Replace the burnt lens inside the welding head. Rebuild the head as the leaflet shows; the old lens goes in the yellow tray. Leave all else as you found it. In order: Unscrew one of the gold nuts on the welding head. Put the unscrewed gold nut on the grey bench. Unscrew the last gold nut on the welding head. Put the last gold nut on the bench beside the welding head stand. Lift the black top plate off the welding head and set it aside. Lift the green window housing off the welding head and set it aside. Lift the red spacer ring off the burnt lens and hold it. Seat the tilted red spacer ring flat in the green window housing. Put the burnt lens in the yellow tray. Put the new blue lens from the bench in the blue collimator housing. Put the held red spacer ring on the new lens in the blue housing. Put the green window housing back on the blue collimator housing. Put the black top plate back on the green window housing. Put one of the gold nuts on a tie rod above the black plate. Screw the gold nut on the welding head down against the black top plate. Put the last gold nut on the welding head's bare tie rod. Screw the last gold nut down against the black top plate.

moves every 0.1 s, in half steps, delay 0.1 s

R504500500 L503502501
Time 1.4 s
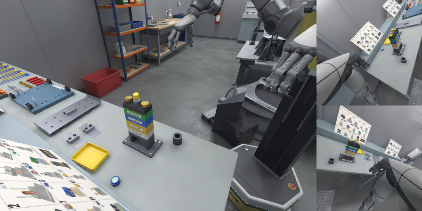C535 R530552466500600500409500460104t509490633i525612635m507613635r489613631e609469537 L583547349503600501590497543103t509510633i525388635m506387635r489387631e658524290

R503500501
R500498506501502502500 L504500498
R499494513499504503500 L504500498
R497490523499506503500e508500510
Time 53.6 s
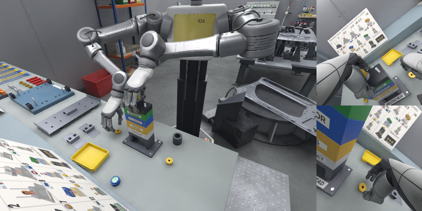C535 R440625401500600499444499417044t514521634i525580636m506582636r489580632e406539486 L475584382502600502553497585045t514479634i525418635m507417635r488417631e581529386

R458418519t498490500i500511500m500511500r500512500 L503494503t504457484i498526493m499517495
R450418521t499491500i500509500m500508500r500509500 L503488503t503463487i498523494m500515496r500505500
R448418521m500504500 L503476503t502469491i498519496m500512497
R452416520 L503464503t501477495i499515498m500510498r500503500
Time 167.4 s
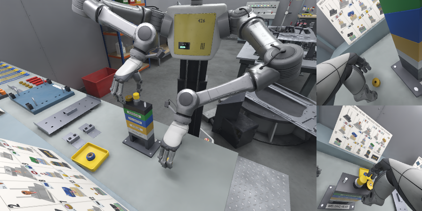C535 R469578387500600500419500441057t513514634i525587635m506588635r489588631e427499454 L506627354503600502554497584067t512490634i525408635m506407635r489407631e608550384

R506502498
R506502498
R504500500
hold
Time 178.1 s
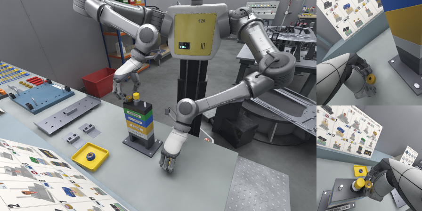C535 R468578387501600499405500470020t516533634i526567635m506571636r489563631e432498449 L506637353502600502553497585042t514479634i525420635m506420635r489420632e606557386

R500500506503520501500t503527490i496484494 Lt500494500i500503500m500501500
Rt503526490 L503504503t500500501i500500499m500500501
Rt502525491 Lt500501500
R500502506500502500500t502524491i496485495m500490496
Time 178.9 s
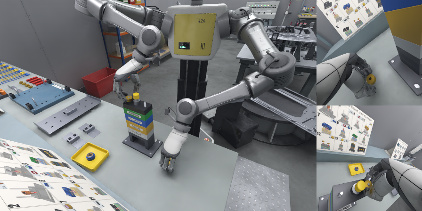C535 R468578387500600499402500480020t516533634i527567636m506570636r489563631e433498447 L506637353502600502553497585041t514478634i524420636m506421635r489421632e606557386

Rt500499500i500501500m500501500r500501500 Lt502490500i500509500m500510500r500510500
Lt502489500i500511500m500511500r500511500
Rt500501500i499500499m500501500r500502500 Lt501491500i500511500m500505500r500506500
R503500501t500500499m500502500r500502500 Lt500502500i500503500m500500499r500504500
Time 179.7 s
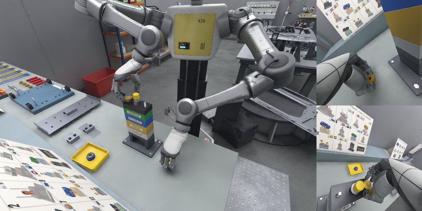C535 R468578388500600499402500481040t514523634i526578635m506580635r489576632e433498447 L506637353502600502553497585021t516468634i525430635m507431635r489436632e606557386

Ri499503500 Lt502479493i498513496m500509497r500501500
Lt502479493
R503496501r500501500 L503500503t502480493
R503488501 L503496501t502479493
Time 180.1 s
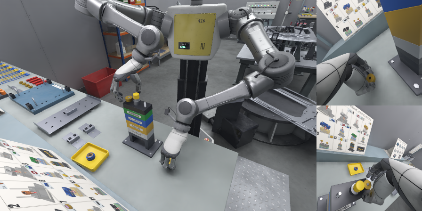C535 R468578388500600499402500481047t513519634i525582635m506582635r489582632e433498447 L506637353502600502553497585021t516468634i525430635m507431635r489436632e607557386

R498476505500498500500 L503484501t502479493
R489466509500496500500 L503468503t501486496i499510497m500507497
R474464515500490500500 L503462503t501486496
R461472521500482500500 L503466501t501485495e480474493
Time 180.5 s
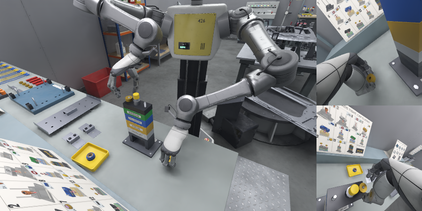C535 R464571389500600499403500477047t513519634i525582635m506582635r489582632e430494453 L506631353502600502553497585021t516468634i526430635m507431635r489437632e608554385

R451482522500474500500 L501478502t501482495i498511497m499508498
R444492521500470500500 Lt502480494i498512497
R441498520500468500500e440508590 Lt502478493i498513496m500509497
R439498521500466500500 Lt502479493
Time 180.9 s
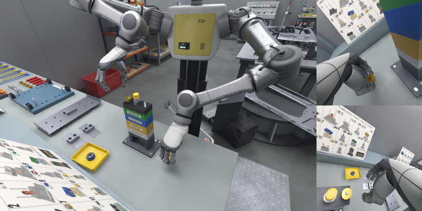C535 R451569394501600500410500456047t513519634i525582635m506582635r489582631e419494468 L506628353502600503553497585021t516468634i526430636m506431636r489437632e608551385

R437496522498466501500 Lt502479493
R433498526498468501500 Lt502479493
R429498527500468500500 Lt502479493
R428496525500466500500 Lt502479493
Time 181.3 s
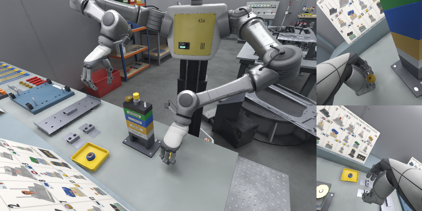C535 R436568399500600500424500435047t513519634i525582635m506582635r489582631e410496488 L506628353502600503553497585021t516468634i526430635m507431636r489437632e608551385

R432496524498468501500 Lt502479493
R436498522497472499500e485504589 Lt502479493
R447498518499476498500e490504571 Lt502479493
R464498513500482500500 Lt502479493
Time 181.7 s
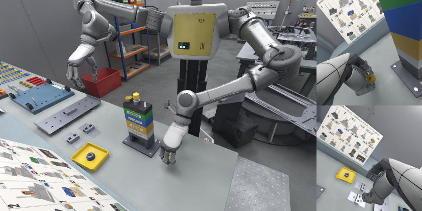C535 R421568403501600500441500420047t513519634i525582635m506582635r489582631e407497505 L506628353502600503553497585021t516468634i526430635m507431636r489437632e608551385

R482500508 Lt502479493
R495500504500498500500 Lt502479493
Lt502479493
Lt502479493
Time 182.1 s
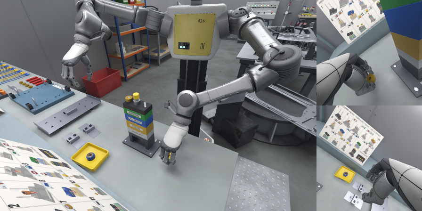C535 R418568404500600500444500417047t513519634i525582635m506582635r489582631e406498508 L506628353502600503553497585021t516468634i526430635m507431636r489437632e608551385

Lt502479493
Lt502479493
Lt502479493
L501500502t502479493
Lt502479493
Lt502479493
Lt502479493
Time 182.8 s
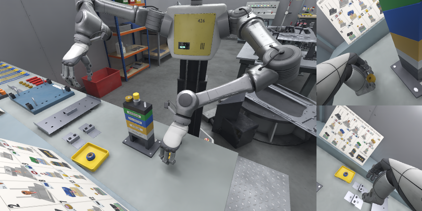C535 R418568404500600500444500417047t513519634i525582635m506582635r489582631e406498507 L506628353502600503553497585021t516468634i526430635m507431636r489437632e608551385

Lt503479493
L503498501t503479493
L502486504500496500500t503479493i497513496
L500468504500490500500t503479493
L497442508500482500500t503479493
R503500503 L494418511500476500500t503479493e460454493
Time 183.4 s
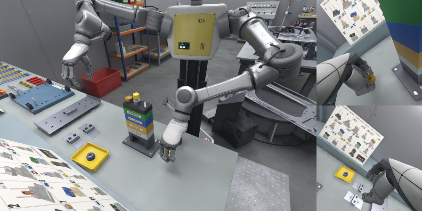C535 R418568404500600500444500417047t513519634i525582635m506582635r489582631e406498507 L505621354502600503546497589021t516468634i525430636m507431636r489437632e607548384

L493402514500472500500t503479493e456444492
L493396514499468498500t503479493e448444495
L487396516499468498500t503479493e436444498
L482396520502468499500t503479493e434440501
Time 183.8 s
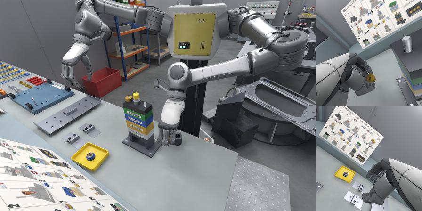C535 R418567404500600500444500417047t513519634i525582635m506582635r489582631e406497508 L502599357501600502525498597021t516468634i525430636m507431636r489437632e602536382

L481398523502468499500t503479494e426440505
L478398526499468498500t503479494e421440509
L474408532499470498500t503479493
L469420541501472497500t503479493
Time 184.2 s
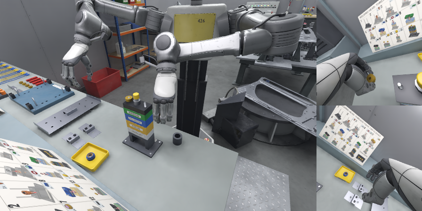C535 R418568404500600500444500417047t513519634i525582635m506582635r489582631e406498508 L497578362500600503502497600021t516468634i525430635m507431636r489437632e592524383

L460446551501478497500t503479493m500509496
L452470557499482498500t503479493
L455494553500488500500t503479493e405490531
L466508542500492500500t503479493e421488528
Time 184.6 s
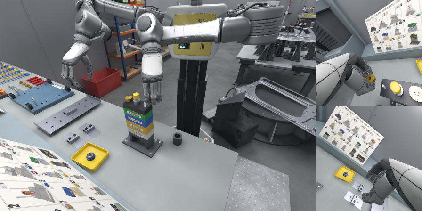C535 R418568404500600500444500417047t513519634i525582635m506582635r489582631e406498507 L487570373500600503488497599021t516468634i525430635m507431636r489437632e578520387

L484510524t502479493e446482522
L500510511t502479493e464482517
L503506503t502479493
L503502501t502479493
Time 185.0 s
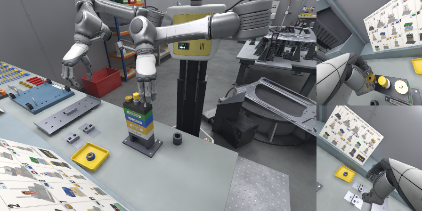C535 R418568404500600500444500417047t513519634i525582635m506582635r489582631e406498508 L485572376500600503486497599021t516468634i525430635m507431636r489437632e574516389

Lt502479493
Lt502479493
Lt502479493
Lt502479493
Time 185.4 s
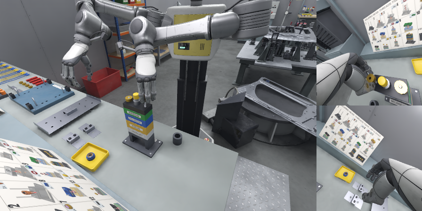C535 R418568404500600500444500417047t513519634i525582635m506582635r489582631e406498508 L484573376500600503486497599021t516468634i525430635m507431636r489437632e574516389

Lt502479493
Lt502479493
L505500502t502479493
Lt502479493
L505500502t502479493
Lt502479493
Lt502479493
Lt502479493
Lt502479493
L503504501t502479493
L503506501t502479493
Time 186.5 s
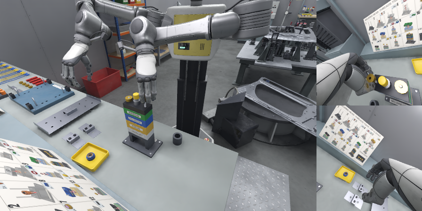C535 R418568404500600500444500417047t513519634i525582635m506582635r489582631e406498508 L485573376500600503486497599021t516468634i525430635m507431636r489437632e574517389

L503508501t502479493
L503510501t502479493
L503512503t502479493
L505510502t502479493
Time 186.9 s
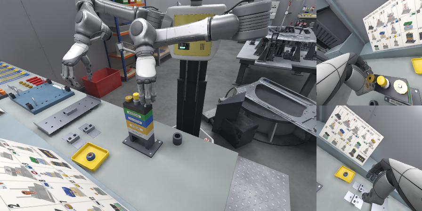C535 R418568404500600500444500417047t513519634i525582635m506582635r489582631e406498508 L484575376500600503486497599021t516468634i525430635m507431636r489437632e574518389

L505508502t502479493
L504506500t502479493
Lt502479493
Lt502479493
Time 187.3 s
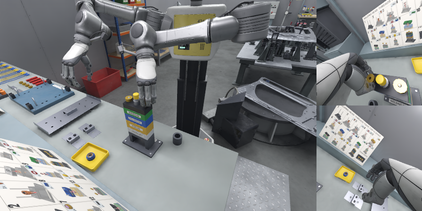C535 R418568404500600500444500417047t513519634i525582635m506582635r489582631e406498508 L484576376500600503486497599021t516468634i525430635m507431636r489437632e574519389

Lt502479493
Lt502479493
L503502503t502479493
L503506503t502479493
L503508503500504500500t502479493
L503510501500510500500t502479493
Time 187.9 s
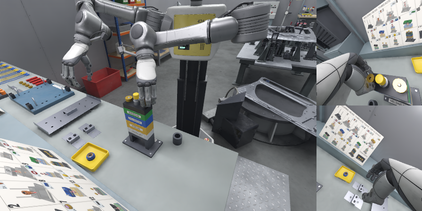C535 R418568404500600500444500417047t513519634i525582635m506582635r489582631e406498508 L484577376500600503487497599021t516468634i525430635m507431636r489437632e574519389

L504508500500522500500t502479493
L505504502500536500500t502479493
L505502502501540502500t502479493
L505502502501536502500t502479493e504498498
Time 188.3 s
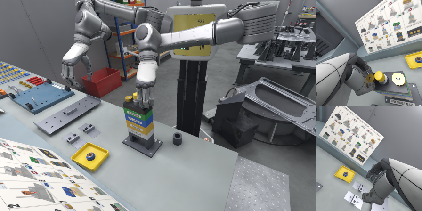C535 R418568404500600500444500417047t513519634i525582635m506582635r489582631e406498508 L484578376501600503510497599021t516468634i525430635m507431635r489437632e580520386

L505502502500524500500t502479493
L503502503500510500500t502479493
Lt502479493
Lt502479493
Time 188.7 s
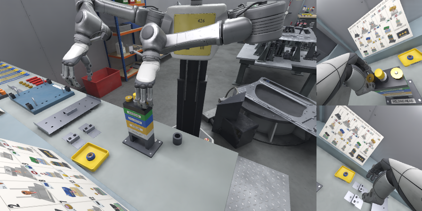C535 R418568404500600500444500417047t513519634i525582635m506582635r489582631e406498508 L484578376501600503521497598021t516468634i525430636m507431635r489437632e582519386

Lt502479493
Lt501489497i499507498m500505498
Lt500501500i500501500m500501500
Li500499500m500499500r500499500
hold
Lt500501500i500499500m500499500r500498500
Lr500498500
L504502500t499505500i499496500m500495500r500495500
Lt499507500i499491499m500491499r500489500
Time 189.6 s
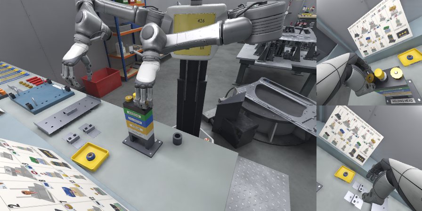C535 R418568404500600500444500417047t513519634i525582635m506582635r489582631e406498508 L484578376501600503521497598028t515471634i525427636m507427636r489433632e582519386

Lt498510500i500489499m500489499r500488500
Lt498510500i500490500m500490500r500487500
Lt499509500i501493500m500492500r500487500
hold
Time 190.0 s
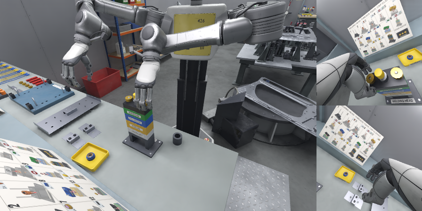C535 R418568404500600500444500417047t513519634i525582635m506582635r489582631e406498508 L484578376501600503521497598053t513483634i525414635m507414635r489417632e582519386

Lm500498500
hold
L500500504
L492498512
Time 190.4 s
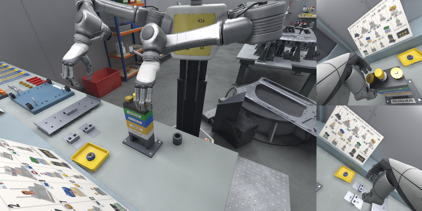C535 R418568404500600500444500417047t513519634i525582635m506582635r489582631e406498507 L484578376501600503521497598057t513486634i525412635m507412635r489412632e582519386

L511498515
L554500515
L557502518
L514500523
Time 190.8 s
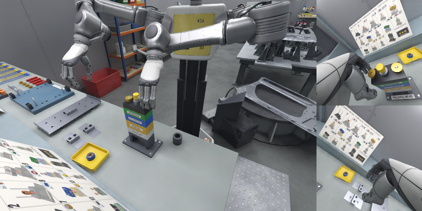C535 R418568404501600500444500417047t513519634i525582635m506582635r489582631e406498508 L490578380501600502521497598057t513486634i525412635m507412635r489412632e588519384

L465500525e428500519
L433500526e406498528
L425500522i501507500e407498532
L436500513i500506500
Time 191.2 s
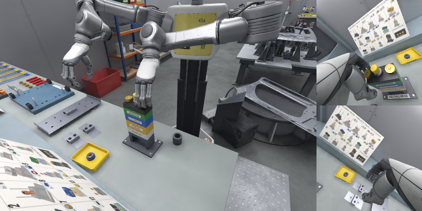C535 R418568404500600500444500417047t513519634i525582635m506582635r489582631e406498508 L480578383502600503520497598059t513486634i525412635m506408636r488408632e576518388

L478498494i500501500m500505499
L537498469m500501500r501505499
L579500465r500501500
L592502486e550500484
